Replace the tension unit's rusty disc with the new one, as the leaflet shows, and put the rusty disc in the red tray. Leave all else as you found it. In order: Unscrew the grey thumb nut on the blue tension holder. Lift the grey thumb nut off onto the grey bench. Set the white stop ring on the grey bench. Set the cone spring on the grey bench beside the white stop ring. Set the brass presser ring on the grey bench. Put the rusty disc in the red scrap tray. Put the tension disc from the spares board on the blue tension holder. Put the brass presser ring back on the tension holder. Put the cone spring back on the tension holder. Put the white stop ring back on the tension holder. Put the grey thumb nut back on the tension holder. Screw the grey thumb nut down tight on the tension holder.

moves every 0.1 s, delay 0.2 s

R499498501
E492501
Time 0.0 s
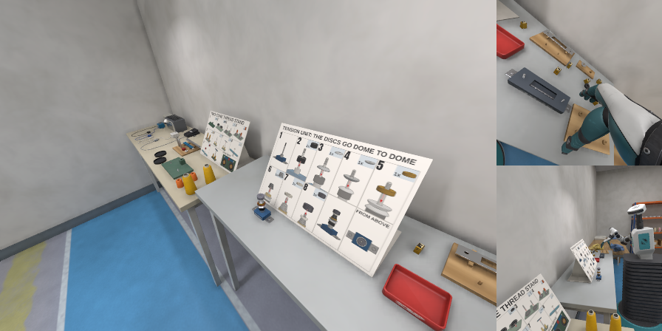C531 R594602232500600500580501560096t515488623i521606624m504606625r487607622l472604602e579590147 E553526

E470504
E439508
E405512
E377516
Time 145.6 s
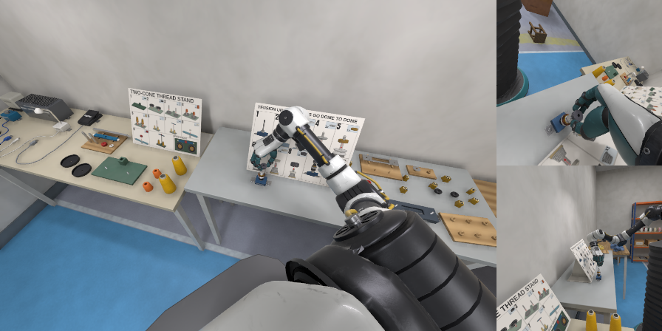C550 R514644372501600501402501478018t515530624i524561626m506564625r490543556l478542551e568609310 E468550

R513499485500508500500
R516503483500509500500
R518508481500510501500
R519512479500511501500t502514496i498492497m500493497
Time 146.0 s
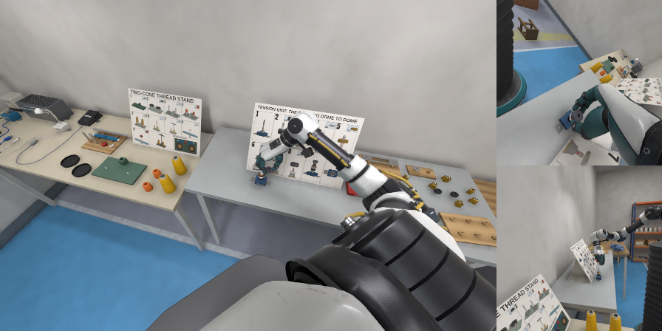C550 R518644367501600501401501489018t515530624i524561626m506564625r490543556l478542551e581602305 E468550

R519515479500510500500t502515496i498491497
R516516482500508500500t502516495m500492497
R513516485500507500500t502517495i499490497
R511516488500506500500t503518494
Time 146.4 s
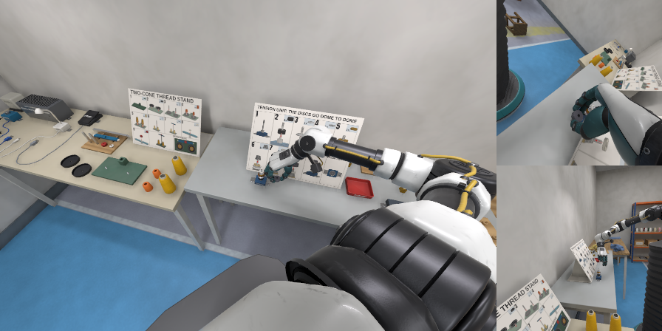C550 R526650359501600500400501503017t515530624i523561625m506564624r490543556l478542551e597580302 E468550

R510518490500505500500
R509521492500504500500t503519494i498490496m500492497
R507521495
R505519497t502518494
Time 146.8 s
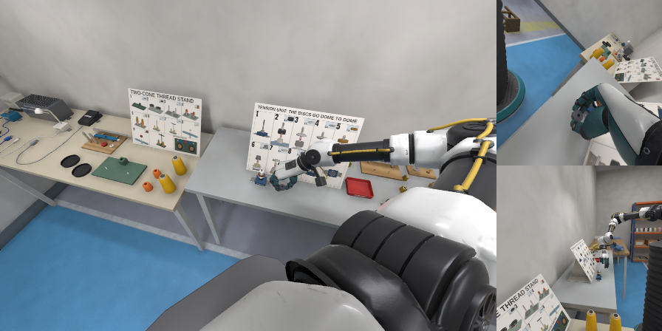C550 R531657354501600500401501510017t515530624i524561625m506564625r490543556l478542551e598559308 E468550

R502516498
R500515499
R499513500
R498511500
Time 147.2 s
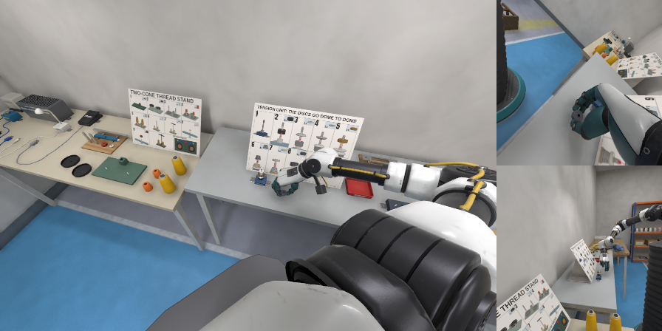C550 R533665353501600500401501512017t515530624i524561625m506564625r490543556l478542551e600578298 E468550

R498506500
hold
hold
hold
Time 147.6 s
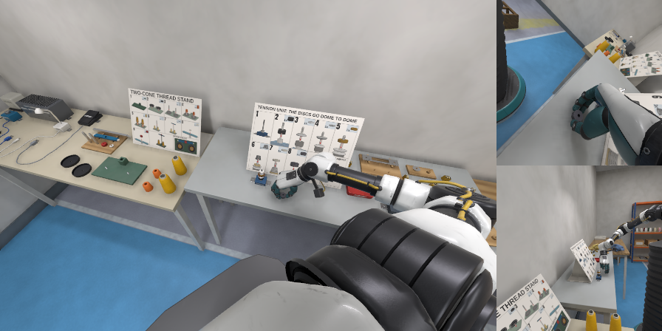C550 R533669353501600500401501512017t515530624i524561625m506564625r490543556l478542551e598588293 E468550

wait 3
R498499500t503519494m500491497
hold
hold
R499499500500501500500
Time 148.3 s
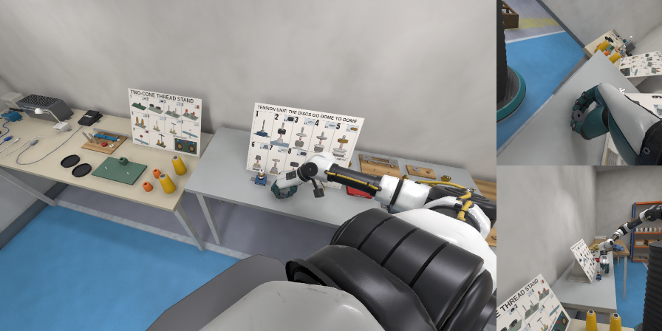C550 R533669353501600500401501512017t515530624i524561625m506564625r490543556l478542551e598589293 E468550

hold
hold
R499500500
R499501500
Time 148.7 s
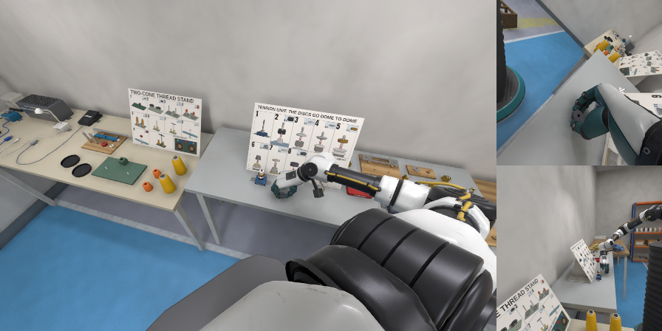C550 R533670353501600500401501513017t515530624i524561625m507564625r490543556l478542551e598589292 E468550

R499501500
R499501500
R498501500
R498501500
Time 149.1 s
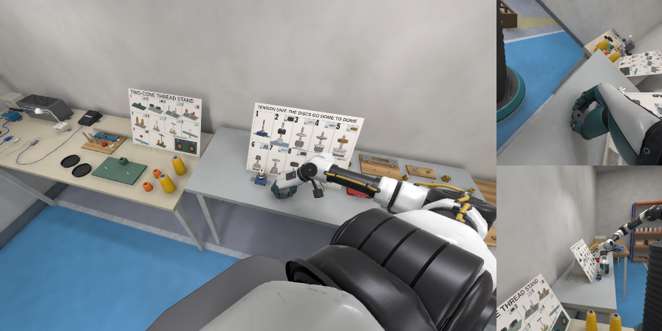C550 R533670354501600500401501513017t515530624i524561625m507564625r490543556l478542551e597590292 E468550

hold
hold
R499499500
R499498500t502515496i498493498m499493497
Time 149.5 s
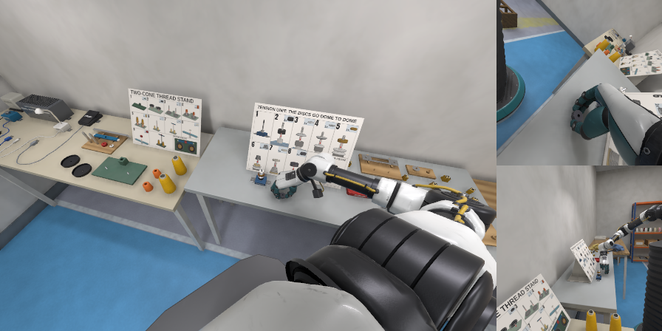C550 R533670354501600500401501512017t515530624i524560625m507563625r490543556l478542551e597591292 E468550

Rt501505499i499497499m500498499
Rt500499500i500501500m500501500
R499498499t500497500i501503500m501503500
Rt500495500i500505500m500505500
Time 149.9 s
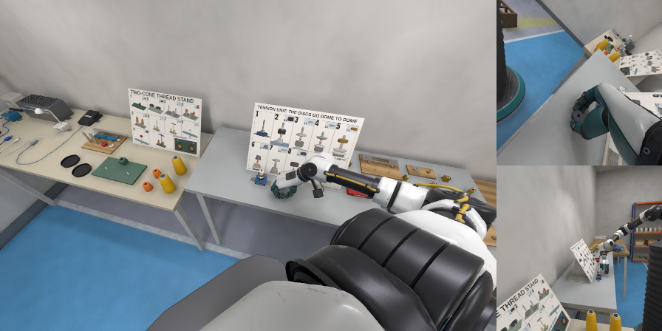C550 R533670354501600500401501513018t516529624i523561625m506564625r490543556l478542551e597591292 E468550

Rt500492500i500511500m500508500r500498504l500498504
Rt500494500i500508500m500506500r500499503l500499503
Rt500497500r500498507l501498506
Rr500499504l501499503
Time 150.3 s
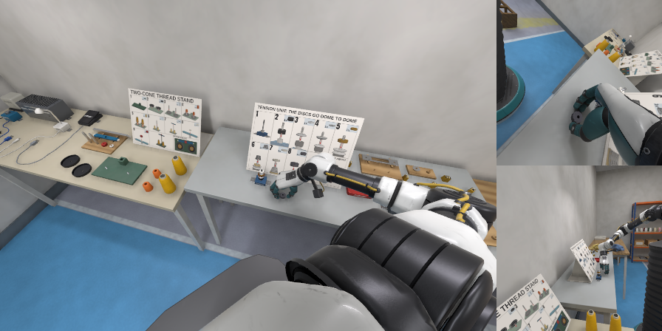C550 R533670354501600500401501513033t515523624i524570625m507571625r490542558l478541552e597590292 E468550

Rr500500504
Rr500500502l500500502
Rr500500502l501499502
Rr500500502l500500502
Rr500500502l500500502
R499496500
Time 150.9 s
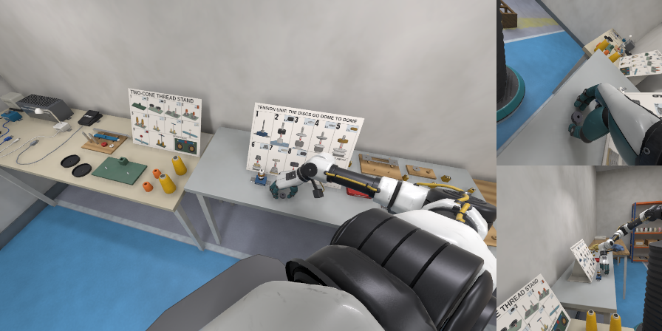C550 R533670354501600500401501513036t515521624i524572625m507572625r490541564l479539558e597590292 E468550

R499492499r500499501
R498487499
R497485500
R497483501
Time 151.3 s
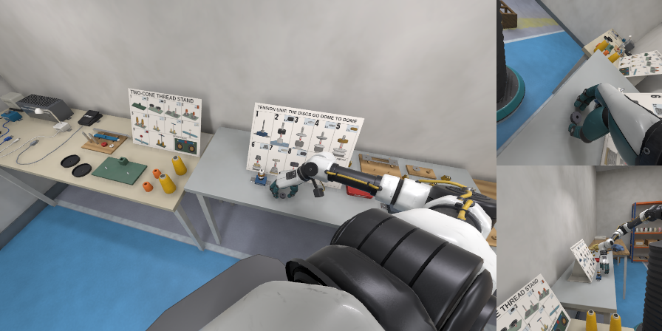C550 R533668353501600500401501513036t515521624i524572625m507572625r490540566l478539560e598588293 E468550

R498481501
R498480502
R496482502
R495484501500499500500
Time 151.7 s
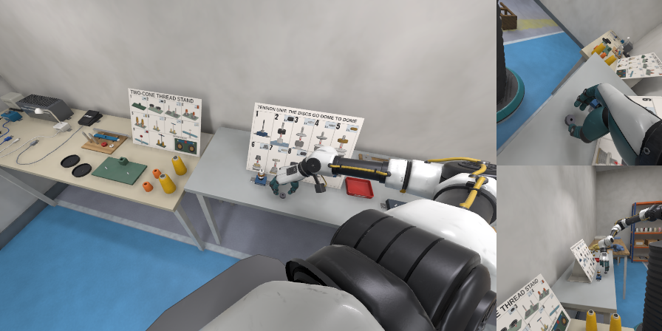C550 R532662354501600500401501513036t515521624i524572625m507572625r490540566l478539560e600576299 E468550

R493483503e479443536
R489479508500500500500e486465522
R486476512e505510493
R487479511
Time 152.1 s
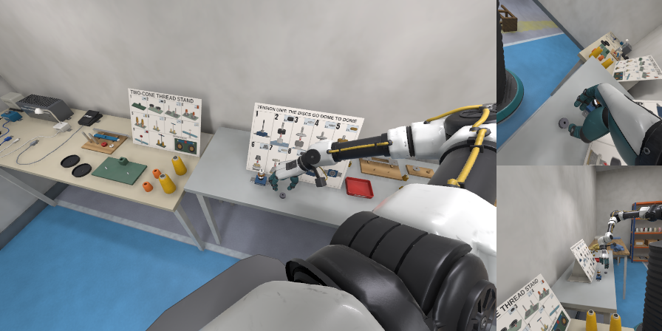C550 R530656355501600500401501512036t515521624i524572625m507572625r490540566l478539560e596554312 E468550

R488484510
R488488510
R486489512
R483491515
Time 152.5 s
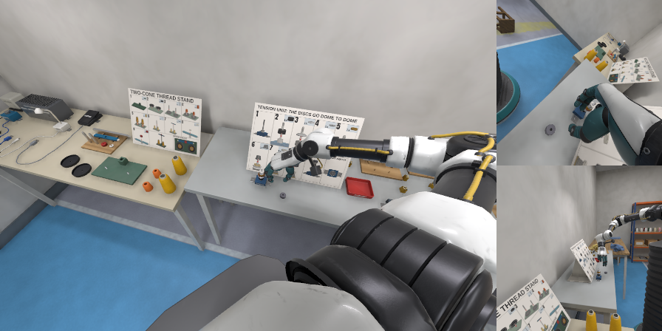C550 R526648360500600500401500512036t515521624i524572625m507572625r490540566l478539560e599566306 E468550

R479494519
R475498522
R474500521
R477501517
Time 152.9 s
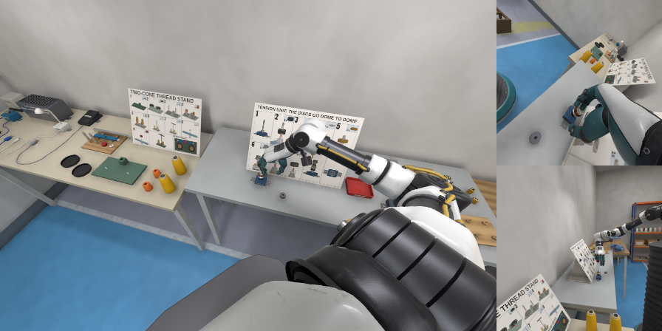C550 R519645367500600500401500512036t515521624i524572625m507572625r490540566l478539560e592591302 E468550

R483502512
R491502506
R497502501
R500502499
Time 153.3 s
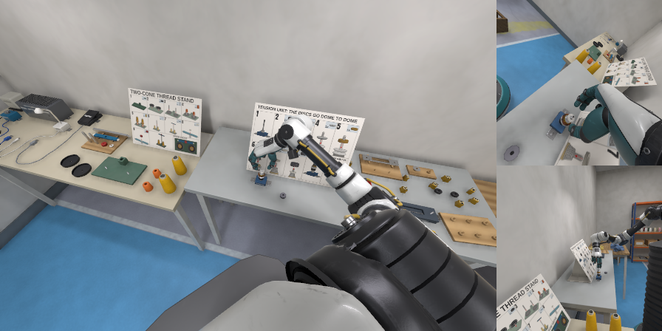C550 R511647374500600500401500512036t515521624i524572625m507572625r490540566l478539560e575609304 E468550

R500503498
R500502499
R499501499
hold
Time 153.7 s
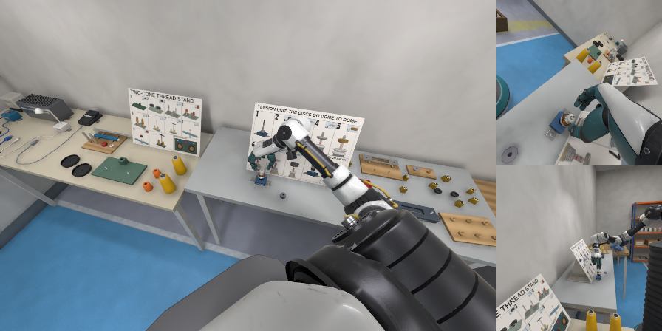C550 R511648374500600500401500512036t515521624i524572625m507572625r490540566l478539560e572610304 E468550

R499499499
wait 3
R500501499t500501500
R500504499t500505500i499498500m499498500r500500499l501500499
R500506499t499500500i499500500m500501500r501500500l501500500
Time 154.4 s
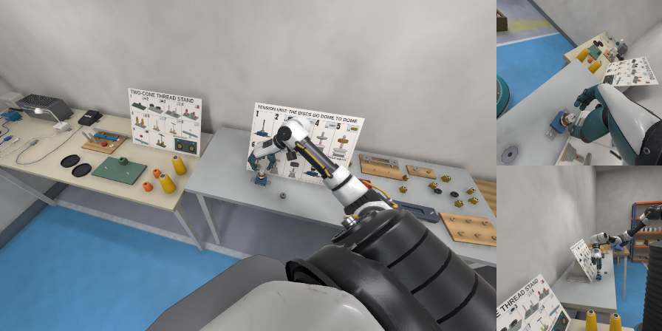C550 R511649374500600500401500512036t515521624i524572625m507572625r490540566l478539560e572611304 E468550

R499506499t500504500i500498500m500498500r500500499l500500499
R499506499t500499500i500501500m500501500r500500501l500500501
R500505499t500504500i500498500m500498500r500500499l500500499
R500503499t500499500i500499500r500500501l500500501
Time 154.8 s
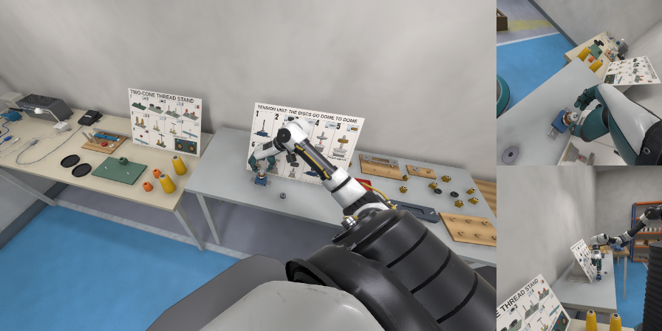C550 R512651374500600500401500512032t515524624i523571625m507571625r490540566l479539559e572612303 E468550

Ri500499500
hold
R499498500
Rt500505500i500496500m500496500
Rt500505500r500500499
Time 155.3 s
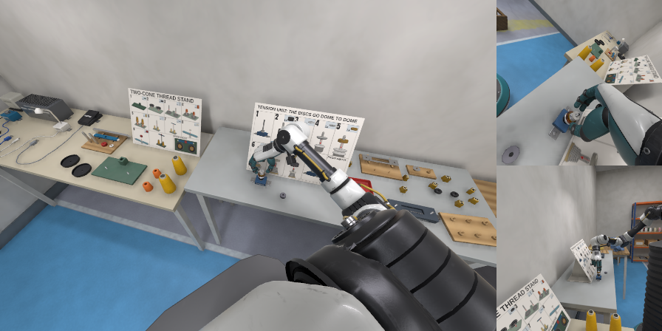C550 R512653374500600500401500512031t515524624i523570625m506570625r490540567l479539560e571612303 E468550

Ri500496500m500496500
Rt500504500i500496500m500496500
Rt500504500i500496500m500496500
Rt500504500i500495500m500496500
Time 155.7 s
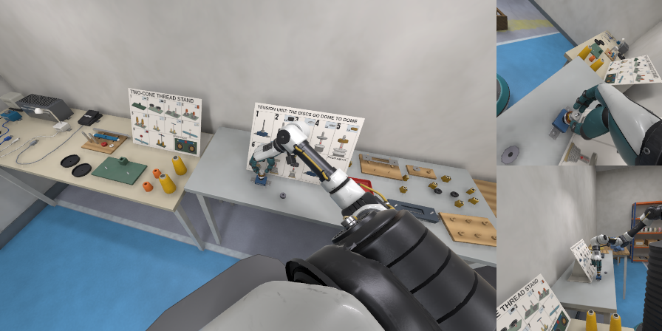C550 R512653374500600500401500512022t515528624i523566625m506566625r490540566l479539560e571612303 E468550

Rt500504500i500495500m500496500
Rt500504500i500495500m500496500
Rt500499500i500501500m500496500
Rt500502499i500498499m499500500
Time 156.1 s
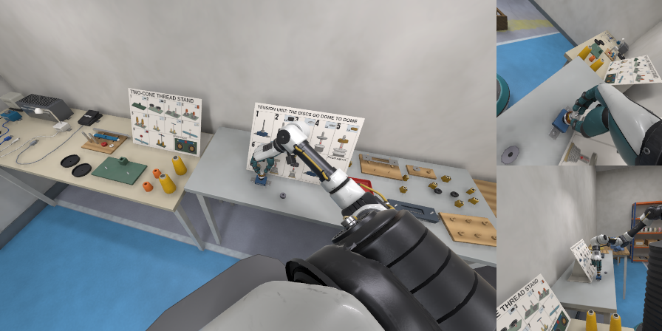C550 R512653374500600500401500512014t515532625i524561626m506561625r490540566l479539560e571612303 E468550

Rt501507498i499497499m500499499r500500499l500500498
Rr500500497l501500497
Rt500505499
Rm500498499r500500497l501500497
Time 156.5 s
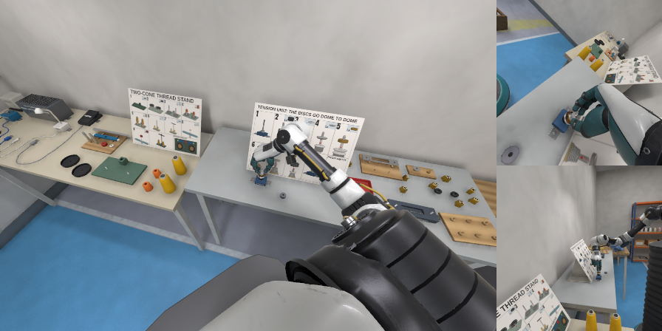C550 R512653374500600500401500512012t515533624i524560625m506560625r490540565l479539559e571612303 E468550

R499497499i500496499r500501497
R499496499t500505499l500501498
R499494499i500497499r500501498
R499493499t500505499l500501499
